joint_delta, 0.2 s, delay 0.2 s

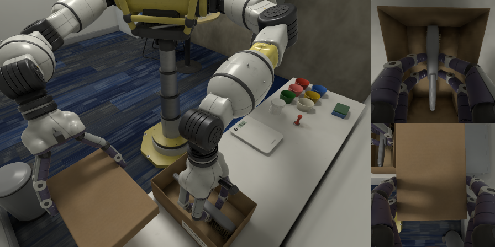R joints 79 7 -69 50 -102 71 -108, 994 15 178, 26 39 -88, 84 -55 0, 193, tips 30 -114 234, 29 104 236, -29 107 236, -29 -116 232. L joints 94 26 -113 57 -84 74 -2, 933 394 63, 7 12 -99, 84 -55 -1, 30, tips 29 26 234, 29 -29 234, -29 -29 234, -29 27 234. Torso joints 616. Camera 1281 392 754, -72 -15 -67, -21 98 0

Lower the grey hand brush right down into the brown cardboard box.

R500500500501500499500485t500529507i500454505m500469507r499529508 L501501500503498498502513t500508500i500492500m500493500r500507500
